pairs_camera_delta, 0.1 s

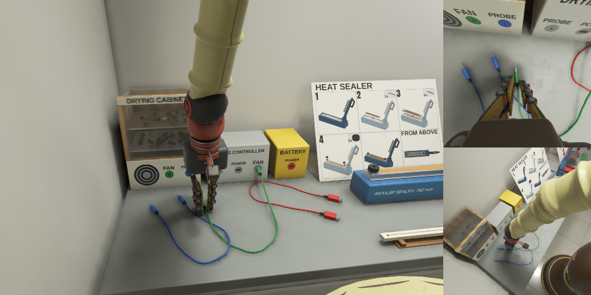R -43 142 708, -4 83 56, 96 -11 24, 15. Base. Camera 461, 0 -90 -44

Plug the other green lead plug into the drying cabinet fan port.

position x=+0 y=+1 z=+1 rotation rx=+0.1 ry=+0.0 rz=+0.0 grip=+1 | base forward=+0 left=+0 turn_left=+0.0
